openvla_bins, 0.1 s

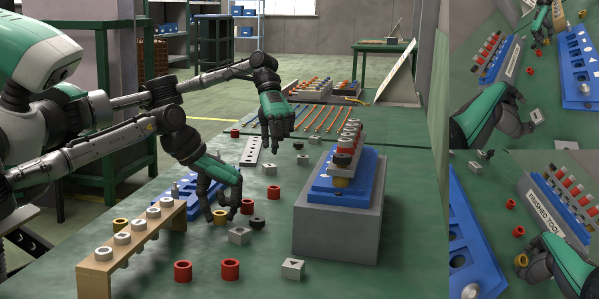R -9 127 1046, -1 97 26, 98 -5 21, 13, tips 15 27 124, 15 66 126, 6 43 74, -10 40 66, -21 39 59. L 113 -9 1336, -1 97 25, -26 -24 93, 28, tips 15 -18 125, 15 -76 125, 6 -44 75, -10 -40 66, -21 -39 59. Base. Camera 410, 0 -97 -26

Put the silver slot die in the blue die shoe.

128 125 127 128 128 128 0 128 130 127 128 126 127 128 128 128 128 128 127 128 128 128 128 128 128 128 128 128 73 128 128 128 128 128 128 128 128 128 128 128 128 128 128 128 128 128 128
